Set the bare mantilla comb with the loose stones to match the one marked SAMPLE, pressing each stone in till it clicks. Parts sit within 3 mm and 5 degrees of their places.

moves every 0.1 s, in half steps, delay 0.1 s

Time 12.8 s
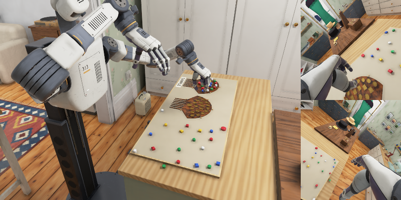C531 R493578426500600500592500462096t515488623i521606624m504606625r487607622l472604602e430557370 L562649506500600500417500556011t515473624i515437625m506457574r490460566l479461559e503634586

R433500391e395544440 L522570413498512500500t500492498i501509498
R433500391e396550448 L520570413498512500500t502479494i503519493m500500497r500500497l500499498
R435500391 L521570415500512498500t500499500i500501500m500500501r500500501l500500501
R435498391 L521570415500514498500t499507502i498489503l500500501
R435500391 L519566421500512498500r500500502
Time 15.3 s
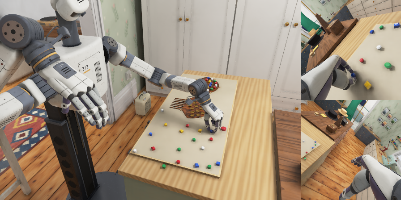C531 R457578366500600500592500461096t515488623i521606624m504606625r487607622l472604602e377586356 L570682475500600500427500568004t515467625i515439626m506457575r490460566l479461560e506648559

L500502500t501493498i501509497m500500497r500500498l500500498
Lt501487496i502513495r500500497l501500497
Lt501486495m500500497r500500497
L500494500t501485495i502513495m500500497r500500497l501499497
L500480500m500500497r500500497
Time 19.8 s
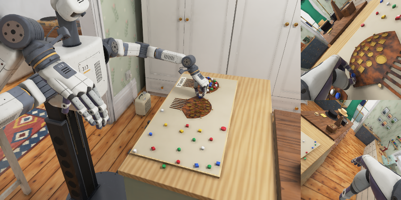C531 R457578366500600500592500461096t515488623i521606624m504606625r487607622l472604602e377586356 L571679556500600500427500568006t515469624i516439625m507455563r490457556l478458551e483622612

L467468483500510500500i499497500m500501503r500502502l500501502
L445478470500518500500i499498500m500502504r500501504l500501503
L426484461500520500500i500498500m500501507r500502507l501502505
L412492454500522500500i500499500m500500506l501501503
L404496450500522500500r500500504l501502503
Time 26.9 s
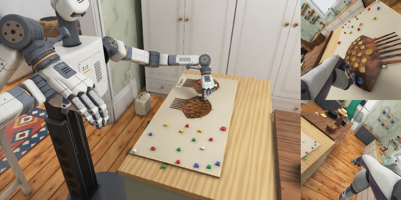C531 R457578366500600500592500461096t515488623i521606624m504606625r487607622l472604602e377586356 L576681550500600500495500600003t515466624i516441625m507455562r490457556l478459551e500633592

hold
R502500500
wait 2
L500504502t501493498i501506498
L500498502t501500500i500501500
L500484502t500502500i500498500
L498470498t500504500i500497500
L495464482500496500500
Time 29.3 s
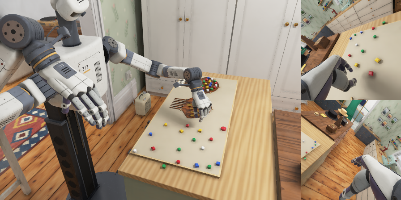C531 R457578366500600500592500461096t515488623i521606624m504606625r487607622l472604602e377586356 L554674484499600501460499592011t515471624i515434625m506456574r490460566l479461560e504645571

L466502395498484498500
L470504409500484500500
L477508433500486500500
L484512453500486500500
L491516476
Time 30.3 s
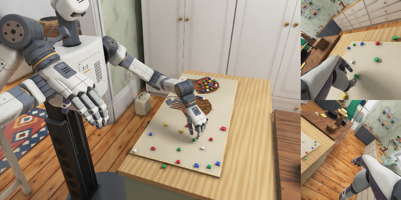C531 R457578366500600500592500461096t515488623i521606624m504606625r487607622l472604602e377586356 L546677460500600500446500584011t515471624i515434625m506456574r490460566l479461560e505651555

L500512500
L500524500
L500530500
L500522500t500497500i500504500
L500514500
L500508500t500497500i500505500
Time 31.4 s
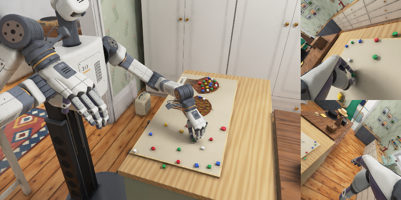C531 R457578366500600500592500461096t515488623i521606624m504606625r487607622l472604602e377586356 L546682460500600500446500584005t515469624i516440625m506456574r490460566l479461560e503653555

L500494500t501486496i502513496l501500497
L500480500m500500497r500500497
L502466508500498500500t502486496m500500497r500500497l501499497
L509462522500496500500m500500497r500500497
L518466545500492500500m500500497r500500497l500500498
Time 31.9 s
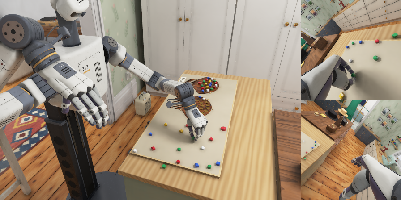C531 R457578366500600500592500461096t515488623i521606624m504606625r487607622l472604602e377586356 L546677462500600500446500584003t515467624i516442625m506456569r490460561l479460555e504651556

L529472569500490500500t502487496m500500497r500499497l500500498
L534484587500488500500
L538492599500488500500m500500497r500499498l500499498
L540498602500490500500
L542500604500490500500m500500497r500499498
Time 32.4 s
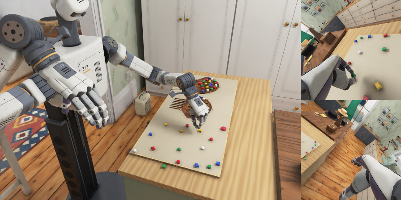C531 R457578366500600500592500462096t515488623i521606624m504606625r487607622l472604602e377586356 L553674479500600500439500579003t515467624i516441625m507456565r490459558l479460552e502647571

L542502604500490500500
L542500606500488500500m500499498r499499499l500499499
L542500606502488500500
L542500608502488500500
L542500606500488500500
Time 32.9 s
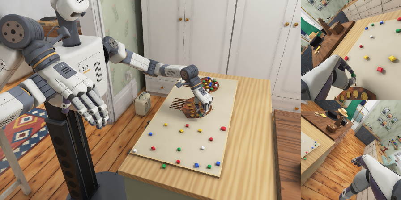C531 R457578366500600500592500461096t515488623i521606624m504606625r487607622l472604602e377586356 L563674503500600500432500574003t515467624i516441625m507455562r490458556l478459551e497642586

L542500606500488500500
L540500604500488500500
L540500606500488500500
L540502600500490500500
L536506591500490500500
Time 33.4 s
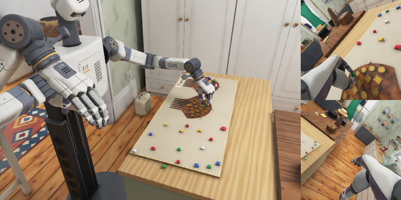C531 R457578366500600500592500461096t515488623i521606624m504606625r487607622l472604602e377586356 L573673528500600500425500567003t515467624i516441625m507455562r490458556l478459551e492635598

L529514573500490500500
L520520555500490500500
L513524531500492500500
L507522516
L502516504
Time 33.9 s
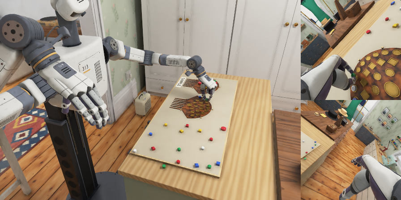C531 R457578366500600500592500461096t515488623i521606624m504606625r487607622l472604602e377586356 L578678542500600500421500561003t515467624i516441625m507455562r490458556l478459551e490634600

L500508498
L500502498
Lt503487496r500499500
hold
hold
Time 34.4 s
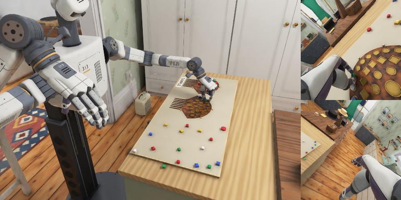C531 R457578366500600500592500461096t515488623i521606624m504606625r487607622l472604602e377586356 L578679542500600500421500561003t515467624i516441625m507455562r490458556l478459551e490634600

L500504500
L500508500
L500512500
L500512500
L500512500
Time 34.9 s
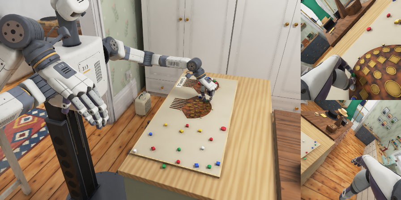C531 R457578366500600500592500461096t515488623i521606624m504606625r487607622l472604602e377586356 L578680542500600500421500561003t515467624i516441625m507455562r490457556l478459551e490635600

L500510500
L500508502
hold
hold
L500504500t502490497i502509497
L500498500t500497499i500503499
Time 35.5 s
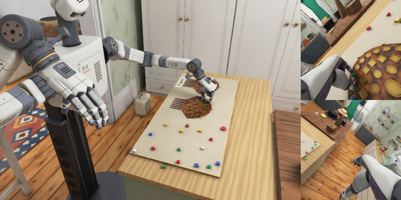C531 R457578366500600500592500461096t515488623i521606624m504606625r487607622l472604602e377586356 L578681542500600500421501561003t515467624i516441625m507455562r490457556l478459551e490635600

L500484500t500501500i500499500
L500470498t500503500i499497500
L497462484t500504500i499497500
L494466462t500502500i499496500m500500502r500501502l500501501
L489478434t500501500i500497500m500501505l500501503
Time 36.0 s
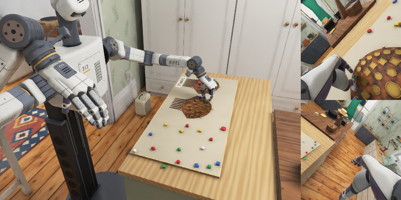C531 R457578366500600500592500461096t515488623i521606624m504606625r487607622l472604602e377586356 L578675539500600500421500561010t515471624i515437625m507455563r490458557l478459551e491634600

L488486410t500501500i500498500m500503506r500502506
L484494393i500499500m500501504r500501504l501501505
L483496383m500500502l501501504e536526440
L481500381m500500502r500500502l500500503
L481498379r500500502l500500502
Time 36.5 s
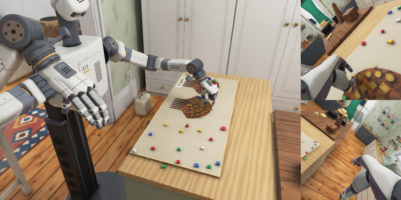C531 R457578366500600500592500461096t515488623i521606624m504606625r487607622l472604602e377586356 L574674513500600500421500561010t515472624i515435625m507457569r490459563l478460558e498639588

L483500379m500500502r500500502
L483500379m500500502r500500502l501500501
L481502379m499500502r500500502l501500501
L481500383m499500502
L483500381m500500502
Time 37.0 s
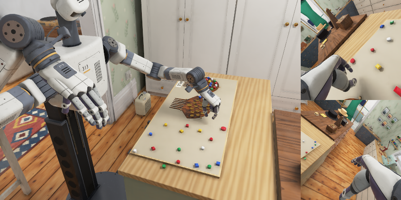C531 R457578366500600500592500461096t515488623i521606624m504606625r487607622l472604602e377586356 L570674484500600500421500561010t515472624i515435625m506457572r490459565l479461559e505645568

L483500381
L483502391m500499502
L486504404
L489506428
L492512450
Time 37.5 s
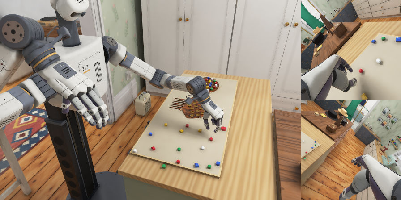C531 R457578366500600500592500461096t515488623i521606624m504606625r487607622l472604602e377586356 L566675462500600500421500561011t515472624i515435625m506456574r490459565l479461559e508647548

L497514476
L498514490
L500510500
hold
hold
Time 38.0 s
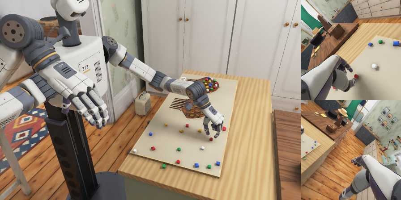C531 R457578366500600500592500461096t515488623i521606624m504606625r487607622l472604602e377586356 L566677460500600500421500561011t515472624i515435625m506456574r490459565l479461559e508648546

hold
L500512500
L498524500
L498530500
L498524498t500496500i500505500
L500516500
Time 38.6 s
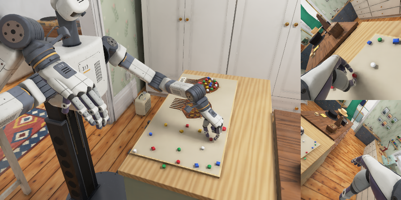C531 R457578366500600500592500461096t515488623i521606624m504606625r487607622l472604602e377586356 L566681460500600500421500561008t515470624i515437626m506456574r490459565l479461559e507650546

Li501506500
Lt500497500i501506500
Lt500501500i500501499
L500502500t500496499i500505498m500500499
Lt501490497i502510496m500500497r500500497l500500497
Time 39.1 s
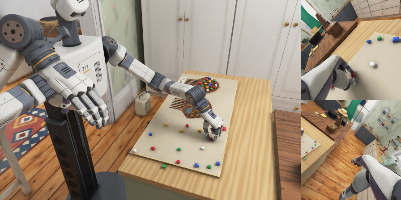C531 R457578366500600500592500461096t515488623i521606624m504606625r487607622l472604602e377586356 L566682460500600500421500561005t515469624i516441625m506456574r490459565l479461559e506650546

Lt501485496i502513496
Lt501487496m500500497r500500497
L500498500t501487496m500500497r500500497l501499498
L500486500i502513495m500500497l501499498
L502474502m500500497r500500497l501499498
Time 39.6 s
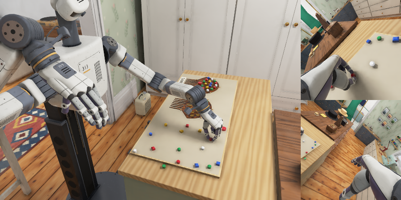C531 R457578366500600500592500461096t515488623i521606624m504606625r487607622l472604602e377586356 L566682460500600500421500561003t515467624i516442625m506456569r490459561l479460555e507650546

L505462518m500500497l500500498
L506464540m500500497r500499497l500500498
L511470570
L516480593m500500497r500499498l500499498e499486578
L521488613
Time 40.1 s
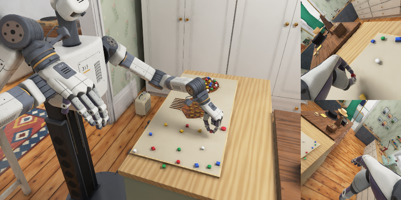C531 R457578366500600500592500461096t515488623i521606624m504606625r487607622l472604602e377586356 L568674471500600500421500561003t515467624i516442625m506456565r490458557l479459552e507647555

L521494621
L519498623t502487496i502512496m500499498r499499499
L519500623
L521500625
L523500627
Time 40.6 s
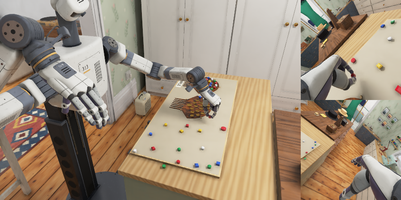C531 R457578366500600500592500461096t515488623i521606624m504606625r487607622l472604602e377586356 L573673500500600500421501561004t516467624i516442625m507455562r490458556l478459551e502643577

L523500627
L521502623
L519504615
L516510599
L513516576
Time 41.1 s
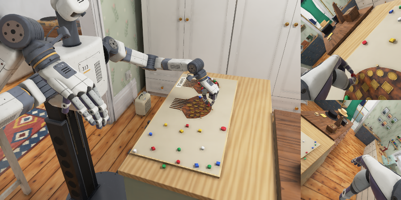C531 R457578366500600500592500461096t515488623i521606624m504606625r487607622l472604602e377586356 L577674527500600500421500561004t516467624i516442625m507455562r489458556l478459551e495637594

L508524550
L505524526
L502522512
L500512502
hold
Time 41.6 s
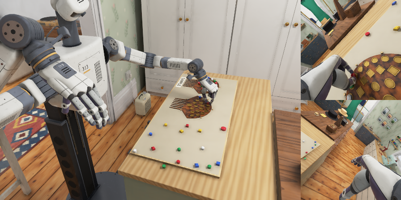C531 R457578366500600500592500461096t515488623i521606624m504606625r487607622l472604602e377586356 L579679534500600500421500561004t516467624i516442625m507455562r489458556l478459551e493636596

hold
L500500500
hold
L502502500
L502506500
L502510498
L500512498
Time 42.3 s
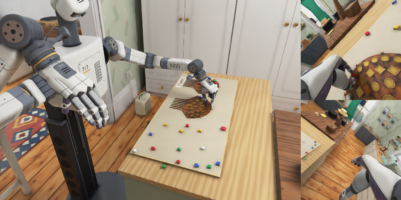C531 R457578366500600500592500461096t515488623i521606624m504606625r487607622l472604602e377586356 L579680534500600500421500561004t516467624i516442625m507455562r489458556l478459551e493637596

L500514498
L500514500
L500512500
hold
hold
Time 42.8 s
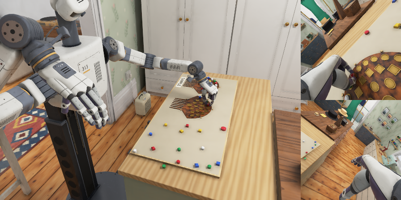C531 R457578366500600500592500461096t515488623i521606624m504606625r487607622l472604602e377586356 L579681534501600500421501561003t516467624i516442625m507455562r489458556l478459551e493637596

hold
L498504500t501493498i501506498
L498498500t500499500i500499500
L500484500t500502500i500498500
L500470496t500504500i500497500
L495462482t500504500
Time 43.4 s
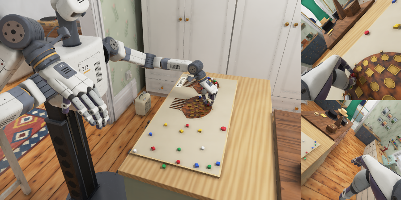C531 R457578366500600500592500461096t515488623i521606624m504606625r487607622l472604602e377586356 L579679534500600500421500561007t515469624i516439625m507455562r489458556l478459551e493636596

L489468464500502500500t500502500i499496500m500501503r500501502l500501502
L481478439m500501504r500501504l501503503
L477486417m500501508l501502505
L474492399500502500500i500499500m500500505r500501506
L470496391500504500500m500500503l501501503
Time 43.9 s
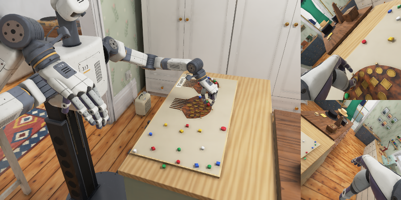C531 R457578366500600500592500461096t515488623i521606624m504606625r487607622l472604602e377586356 L574674517500600500422500562011t515471624i515435625m507456570r490460562l479461557e497639590

L469498387m500500502r500501505l500500502
L467500385500504500500r500500502l500500502
L467500387m500500502r500500502
L467500387500504500500m499500502l500500501
L467500387m499500502
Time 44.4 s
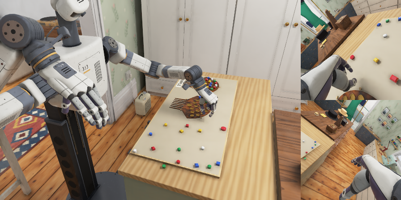C531 R457578366500600500592500461096t515488623i521606624m504606625r487607622l472604602e377586356 L567674493500600500423500564010t515471624i515435625m506456572r490460566l478461559e502645574

L469500385m500500502
L469500387500502500500
L467500387500504500500m500500501e519506415
L467500387
L467500387500504500500
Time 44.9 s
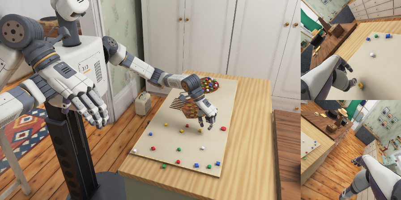C531 R457578366500600500592500461096t515488623i521606624m504606625r487607622l472604602e377586356 L560674466500600500425500566010t515471624i515435625m506457574r490460566l478461559e507648554

L472502397
L474504407
L481508433500502500500
L486510453
L493514478
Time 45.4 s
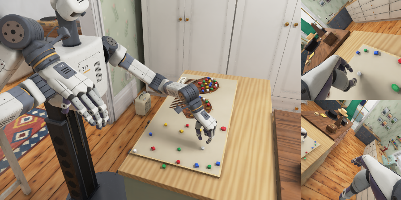C531 R457578366500600500592500461096t515488623i521606624m504606625r487607622l472604602e377586356 L554675447500600500426499567010t515471624i515435625m506457574r490460566l478461559e507649538

L496516492
hold
L500504500
hold
hold
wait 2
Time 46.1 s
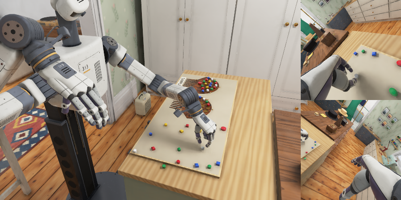C531 R457578366500600500592500461096t515488623i521606624m504606625r487607622l472604602e377586356 L554677446500600500426500567010t515471624i515435625m506457574r490460566l478461559e507650537

hold
L498512498
L498524496
L496530496
L500522498t500496500i500505500
L500514498
L500508500i501505500
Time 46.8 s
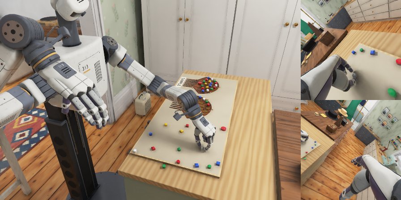C531 R457578366500600500592500461096t515488623i521606624m504606625r487607622l472604602e377586356 L553682445500600500426500567006t515469624i515438626m506457574r490460566l478461559e505651537

Lt500497500i501505500
Lt500501500i500501499
L500502500t500496499i500506498m500500499r500500499
Lt501490497i501510496m500500497r500500497l501499498
Lt501486496i502513496l501499497
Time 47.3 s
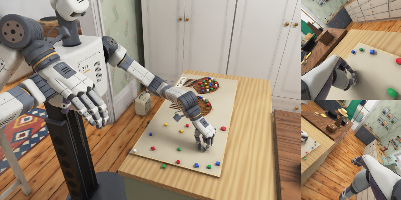C531 R457578366500600500592500461096t515488623i521606624m504606625r487607622l472604602e377586356 L553682445500600500426500567004t515468624i516441625m506456574r490460566l478461559e505651537

Lm500500497r500500497
L500498500m500500497r500500497l501499498
L500486500m500500497r500500497l501499498
L500474502m500500497r500500497l500499498
L505464518m500500497r500499497l500500498
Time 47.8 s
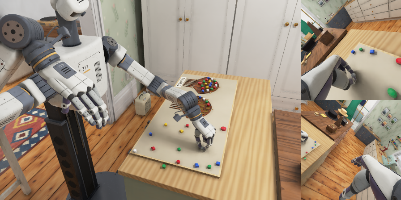C531 R457578366500600500592500461096t515488623i521606624m504606625r487607622l472604602e377586356 L553681445500600500426500567003t515467624i516442625m506456569r490460561l479460555e506651537

L512462538
L521468565t502487496m500500497r500499497l500499498
L526478587
L530490605
L533496615m500499498r500499499l500499499e496488598
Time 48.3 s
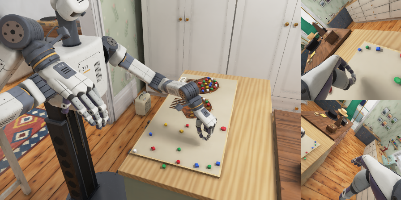C531 R457578366500600500592500461096t515488623i521606624m504606625r487607622l472604602e377586356 L558674461500600500426500567003t515467624i516442625m506456565r490459557l478458552e507649549

L535500619
L535500621
L533500619
L533500617
L535500619
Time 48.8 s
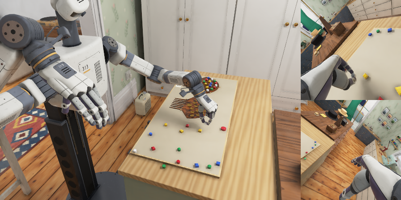C531 R457578366500600500592500461096t515488623i521606624m504606625r487607622l472604602e377586356 L565674486500600500426500567003t516467624i516442625m506455563r490458556l478458551e504645572

L535500621
L535500621
L533502615
L530504609
L528508595
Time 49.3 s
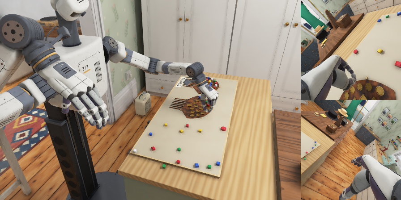C531 R457578366500600500592500461096t515488623i521606624m504606625r487607622l472604602e377586356 L574674516500600500426500567003t516467624i516442625m506455563r490458556l478458551e498639589

L521518571
L514522547
L507524524
L502520510
hold
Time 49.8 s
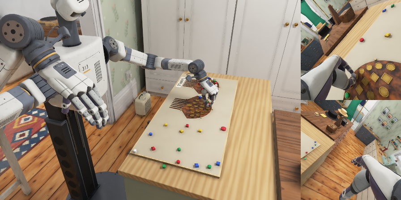C531 R457578366500600500592500461096t515488623i521606624m504606625r487607622l472604602e377586356 L577678526500600500426500567003t516467624i516442625m506455563r490458556l478458551e495637593

L500506500
hold
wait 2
L502502498
L502504498
L502506500
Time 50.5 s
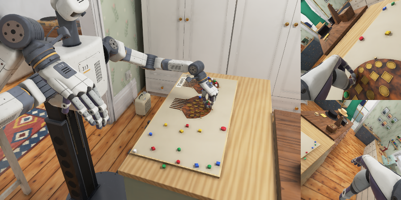C531 R457578366500600500592500461096t515488623i521606624m504606625r487607622l472604602e377586356 L577679526500600500426500567003t516467624i516442625m506455563r490458556l478458551e495638593

L500508500
L500508500
L500510500
L500510500
L500510500
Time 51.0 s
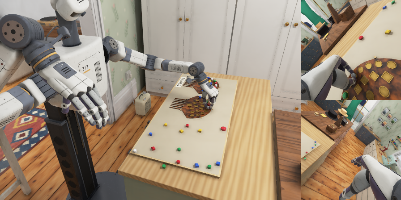C531 R457578366500600500592500461096t515488623i521606624m504606625r487607622l472604602e377586356 L577681526500600500426500567003t516467624i516442625m506455563r490458556l478458551e495638592

hold
L500508500
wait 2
L500504500t501493498i501506498
L500498500t501500500i500501500
L500484500t500502500i500498500
L500470498t500504500i500496500
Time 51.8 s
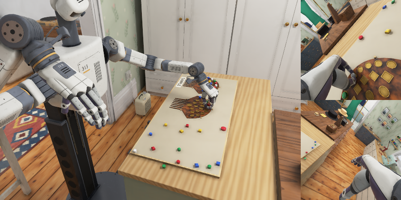C531 R457578366500600500592500461096t515488623i521606624m504606625r487607622l472604602e377586356 L577681526500600500426500567005t516468624i516441626m506455563r490458556l478458551e495638592

L493462486500502498500
L483468469t500502500i499496500m500500502r500501502l500501501
L470478443500502500500m500500504r500502506l501502505
L459486422m500501505l500501503
L452492408500502500500i500499500m500501508l501502505
